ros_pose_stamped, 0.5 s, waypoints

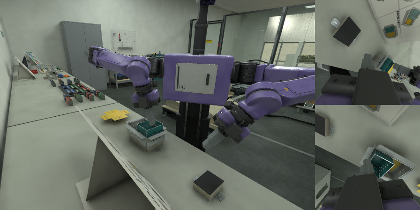R 402 -134 144, -5 22 -97, 6 -97 -23, 0. L 474 80 129, 9 -60 -79, 4 -79 61, 0. Base. Camera 932 48 426, -90 -27 -35, -29 96 2
right_pose: {position: {x: 0.4025, y: -0.1340, z: 0.1442}, orientation: {x: -0.993, y: -0.032, z: 0.023, w: 0.113}}
right_gripper: {position: 0.0000}
left_pose: {position: {x: 0.4736, y: 0.0800, z: 0.1295}, orientation: {x: 0.946, y: 0.033, z: 0.036, w: 0.320}}
left_gripper: {position: 0.0000}
base: {forward: 0.0000, left: 0.0000, turn_left: 0.000}

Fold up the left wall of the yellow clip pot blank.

right_pose: {position: {x: 0.4053, y: -0.1333, z: 0.1443}, orientation: {x: -0.991, y: -0.049, z: 0.021, w: 0.121}}
right_gripper: {position: 0.0003}
left_pose: {position: {x: 0.4711, y: 0.0765, z: 0.1292}, orientation: {x: 0.945, y: 0.047, z: 0.039, w: 0.321}}
left_gripper: {position: 0.0002}
base: {forward: 0.0000, left: 0.0000, turn_left: -0.002}
